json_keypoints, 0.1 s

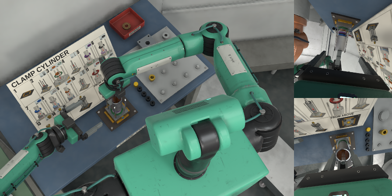R 480 17 143, 0 0 -100, 21 -98 0, 47. L 464 134 137, 26 -94 -21, 96 26 0, 110. Base. Camera -90 230 1436, 36 -22 -91, -46 -89 4
{"right": {"points": [480.4, 16.8, 263.0, 473.3, 49.4, 142.9, 487.6, -16.4, 143.1]}, "left": {"points": [433.2, 247.5, 162.2, 526.5, 151.2, 137.4, 401.5, 117.2, 137.6]}, "base": [0.0, 0.0, 0.000]}

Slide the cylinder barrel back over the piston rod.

{"right": {"points": [480.3, 16.9, 261.1, 474.0, 45.7, 141.0, 486.7, -12.4, 141.2]}, "base": [0.0, 0.2, 0.000]}
